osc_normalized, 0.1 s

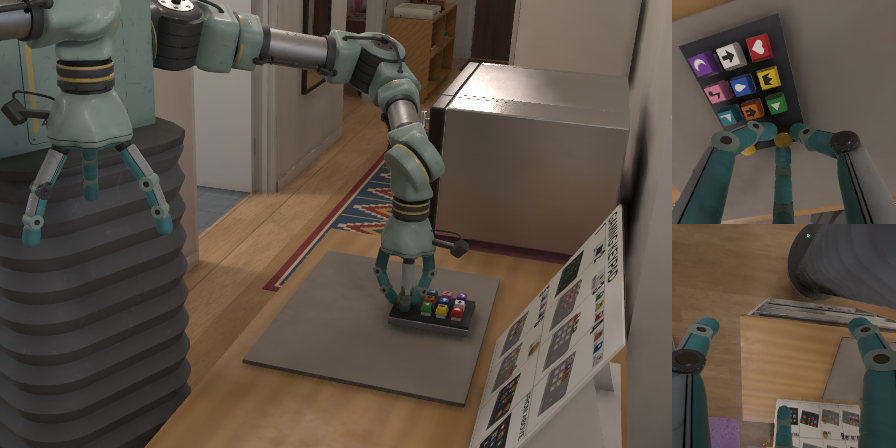R 353 -144 319, 0 0 -100, 0 100 0, 142, tips 0 -82 147, 71 41 147, -71 41 147. L 433 373 47, 0 0 -100, 64 -77 0, 18, tips 0 16 146, 15 -9 147, -15 -10 147. Base. Camera 1136 -648 690, -59 71 -38, 76 65 4

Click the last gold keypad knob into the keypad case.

[0.000, 0.000, 0.000, 0.000, 0.000, 0.000, -1.00, 0.000, 0.000, 0.000, 0.000, 0.000, 0.000, 0.000, 0.000, 0.000, 0.004, 0.003, 0.034, 0.000, 0.000, 0.000, 0.75, 0.000, 0.012, 0.007, 0.000, 0.000, 0.000, -0.011, -0.002, 0.006, 0.000, 0.000, 0.000]
